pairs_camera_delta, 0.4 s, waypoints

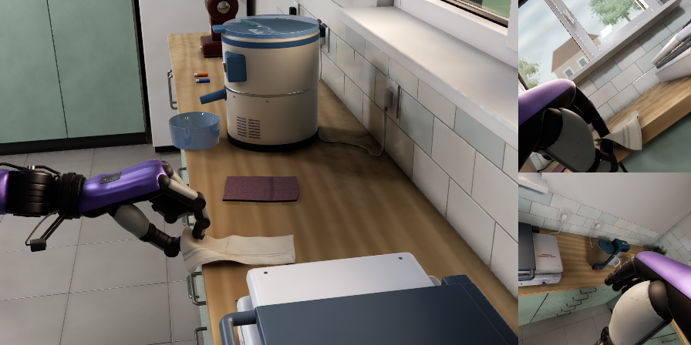R -265 52 472, 3 92 40, 81 22 -55, 168, tips 26 -19 216, 37 182 218, 7 183 219, -22 184 213, -49 181 180. L -119 127 1345, 72 61 33, -69 69 24, 0, tips 30 -66 196, 32 -91 199, 12 -79 109, -18 -75 98, -39 -74 89. Camera 1556, -3 -92 -40

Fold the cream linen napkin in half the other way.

R: position x=+0 y=+0 z=+0 rotation rx=+0.0 ry=+0.0 rz=-0.1 thumb thumb_x=+0 thumb_y=+0 thumb_z=+0 | L: position x=+0 y=+2 z=+1 rotation rx=-0.3 ry=-0.6 rz=+0.0 thumb thumb_x=+2 thumb_y=-20 thumb_z=-9 index index_x=+4 index_y=+20 index_z=-11 middle middle_x=+0 middle_y=+0 middle_z=+0 ring ring_x=+0 ring_y=+0 ring_z=+0 little little_x=+1 little_y=+1 little_z=+0
